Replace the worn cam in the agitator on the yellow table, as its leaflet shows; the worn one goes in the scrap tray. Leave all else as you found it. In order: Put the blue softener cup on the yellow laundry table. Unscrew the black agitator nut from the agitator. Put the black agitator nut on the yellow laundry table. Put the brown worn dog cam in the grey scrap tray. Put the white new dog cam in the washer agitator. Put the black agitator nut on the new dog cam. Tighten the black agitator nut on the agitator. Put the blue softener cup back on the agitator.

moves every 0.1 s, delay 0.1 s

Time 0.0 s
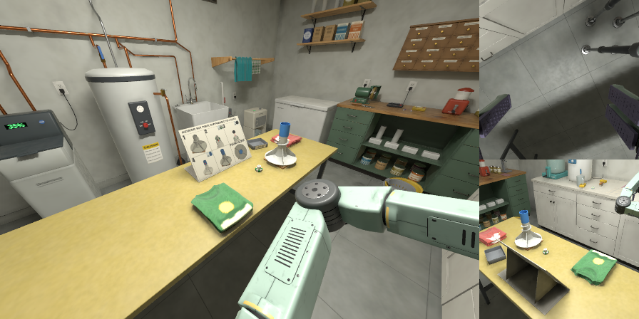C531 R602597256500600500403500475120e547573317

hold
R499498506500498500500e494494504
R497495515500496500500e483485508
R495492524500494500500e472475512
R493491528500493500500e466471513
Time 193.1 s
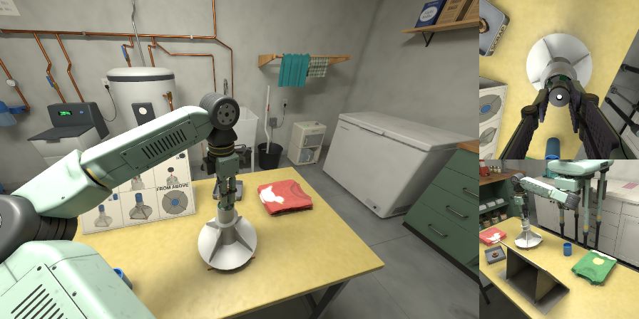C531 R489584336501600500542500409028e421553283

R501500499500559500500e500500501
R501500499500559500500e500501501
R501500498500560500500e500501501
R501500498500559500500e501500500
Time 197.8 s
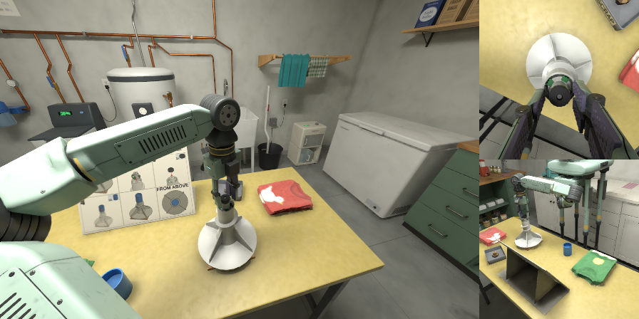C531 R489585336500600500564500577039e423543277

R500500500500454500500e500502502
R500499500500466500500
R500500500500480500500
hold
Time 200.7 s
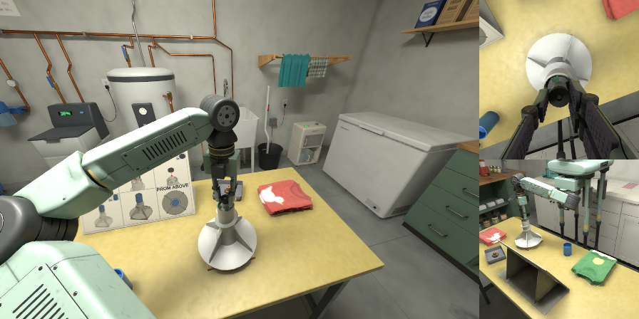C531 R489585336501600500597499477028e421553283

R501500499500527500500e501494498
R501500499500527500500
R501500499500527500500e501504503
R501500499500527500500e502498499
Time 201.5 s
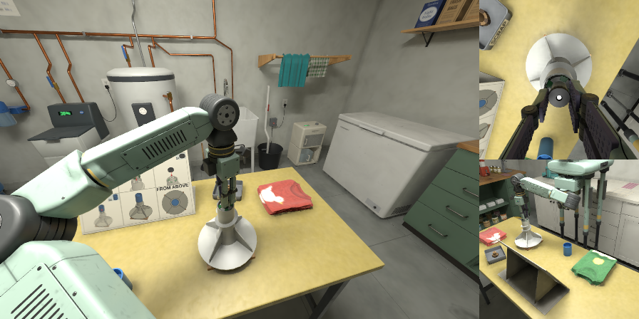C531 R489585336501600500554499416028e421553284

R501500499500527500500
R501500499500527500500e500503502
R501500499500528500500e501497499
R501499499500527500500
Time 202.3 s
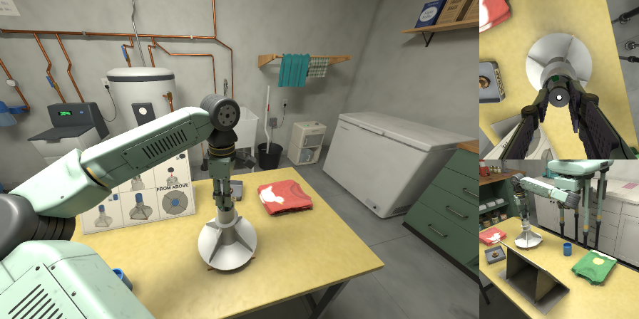C531 R489585336500600499481500402028e421552283

R501500499500517500500e499501501
R501500499500512500500e500496497
R501500499500510500500e501495496
R501500499500509500500
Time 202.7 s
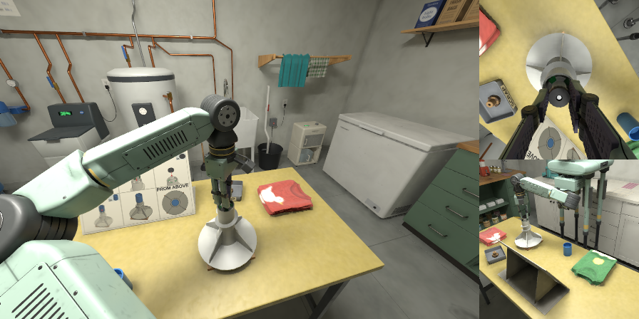C531 R489585336500600500456500410028e421552283

R501500499500509500500
R501500499500509500500
R501500499500509500500
R501500499500509500500
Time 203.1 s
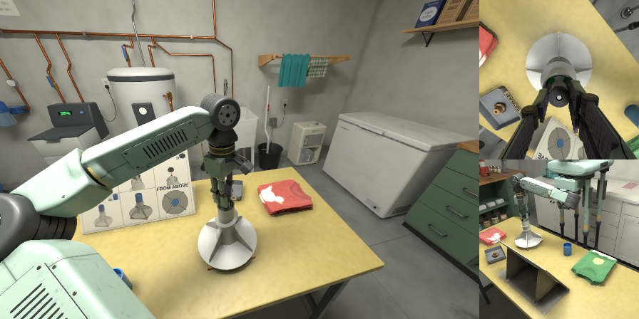C531 R489585336500600500446500416028e422552284

R501500499500509500500
R501500499500510500500e499500500
R501500499500510500500e500496497
R500500500500497500500e500501501
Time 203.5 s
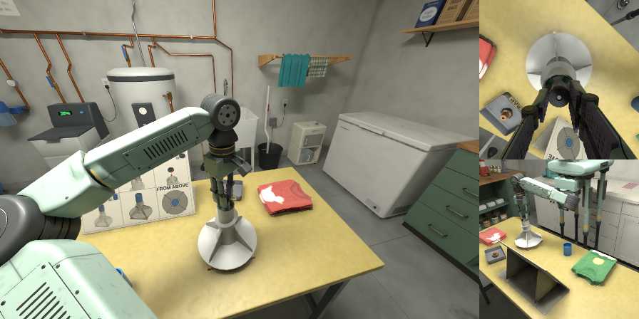C531 R489585336500600500436500424028e421554284

hold
hold
hold
hold
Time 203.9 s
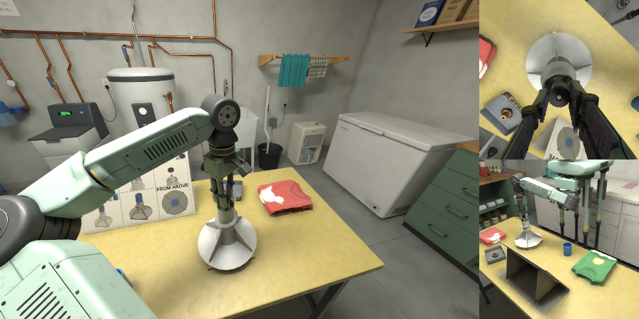C531 R489585336500600500437500422028e421554285

R500500500500501500500e501496498
R500500500500503500500e501493495
R500500500500505500500e501491494
R500500500500506500500
R500500500500506500500e501496498
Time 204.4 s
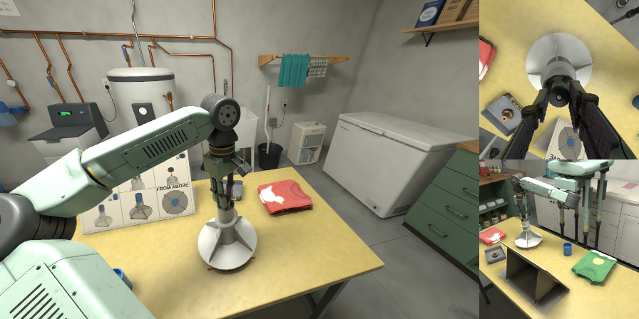C531 R489585336500600500435500424028e422552283

R501500500500506500500
R501500500500506500500
R500500500500506500500
R500500500500505500500
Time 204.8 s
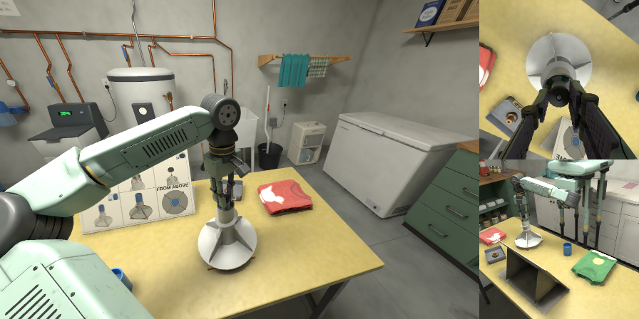C531 R489585336499600500429500429028e422551283

R500500500500505500500
R500500500500506500500
R500500500500506500500
hold
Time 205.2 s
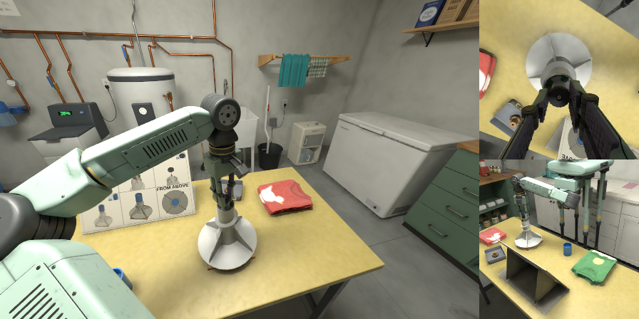C531 R489585336499600500425500434028e422552283

hold
hold
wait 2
R500500500500503500500
R500500500500505500500
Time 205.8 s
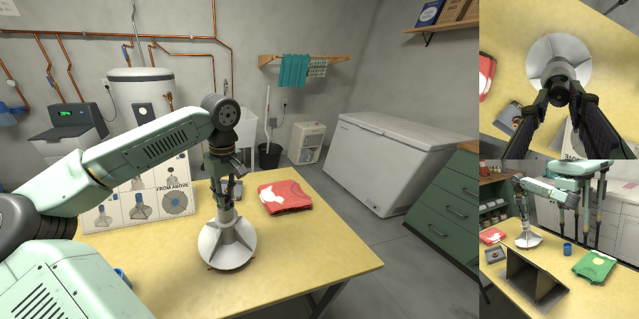C531 R489585336499600500423499436028e421552284

R500500500500507500500
R500500500500507500500
R500500500500507500500e500499499
R500500500500507500500e500495496
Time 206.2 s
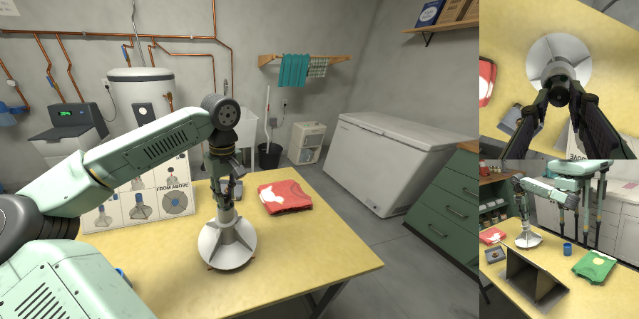C531 R489585336499600500418499442028e421553284

R500500500500507500500e500492495
R500500500500507500500e500493496
hold
hold
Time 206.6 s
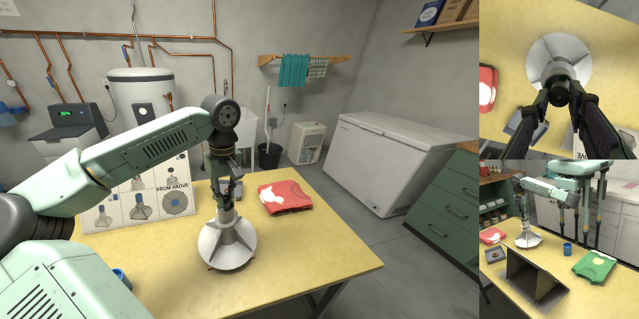C531 R488586336499600500414500449028e421551283

hold
R500500500500504500500
R500500500500506500500
R500500500500507500500
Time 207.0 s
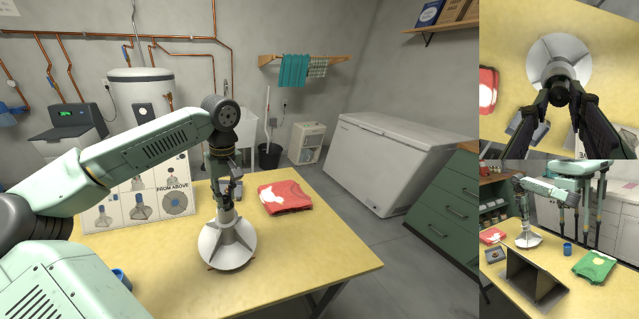C531 R488586336499600500413499452028e421551283

R500499500500507500500
R500499500500507500500
R500499500500507500500
R500499500500507500500
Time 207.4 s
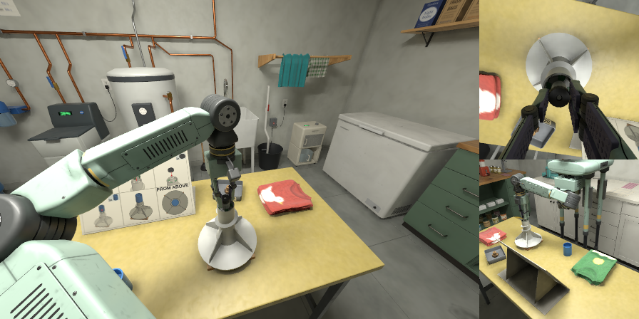C531 R489585336499600500409500459028e421553284

R499500500500507500500
hold
hold
hold
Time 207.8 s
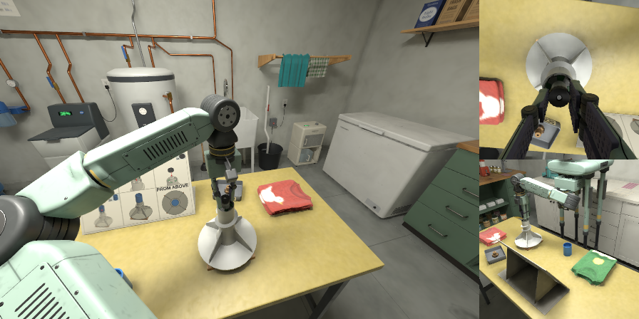C531 R488586336499600500406499466028e421554284

R500500500500503500500
R500500500500506500500
R500500500500507500500e501498498
R500500500500507500500e501493495
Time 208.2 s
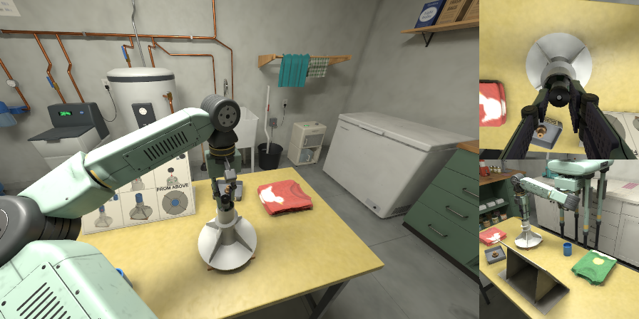C531 R488585336499600500404499471028e421554285

R500500500500507500500e501492495
R500500500500507500500e500493496
R500500500500507500500
R500500500500507500500
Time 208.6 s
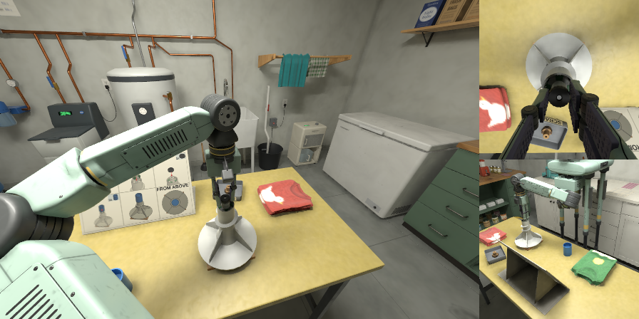C531 R488585336499600500402500478028e421551283

hold
R500500500500503500500
hold
hold
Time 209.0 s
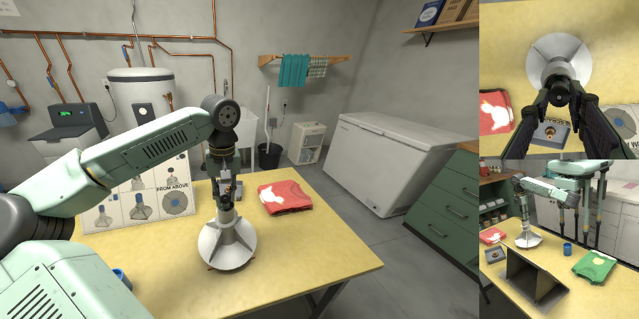C531 R488585336499600500401499483028e421552283

R500500500500503500500
R500500500500506500500
R500500500500507500500
R499500500500508500500
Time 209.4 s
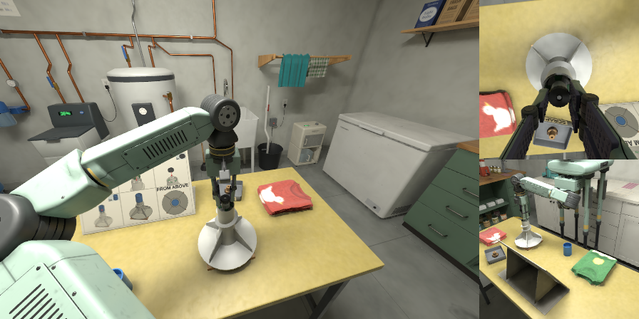C531 R488585336499600500401499487028e421552283

R499500500500507500500
R499500500500507500500
R499500500500507500500
R499500500500507500500
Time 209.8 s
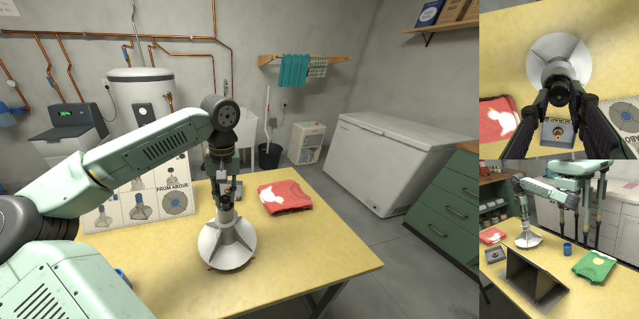C531 R488585336500600500400500496028e421554284

R499500500500505500500
hold
hold
R499500500500502500514
